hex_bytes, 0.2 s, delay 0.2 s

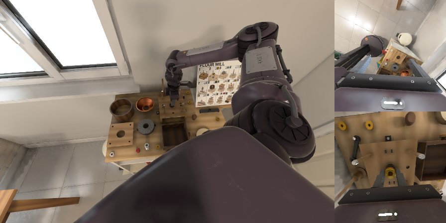R 35 603 480, 0 100 0, 11 0 -99, 31. L -415 197 92, 0 100 0, -48 0 88, 110. Base. Head -39 56. Camera 720, 0 83 56, 100 0 0

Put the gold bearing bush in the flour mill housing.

7FA7FB815800800800D4C800800800800800800000800800800800800
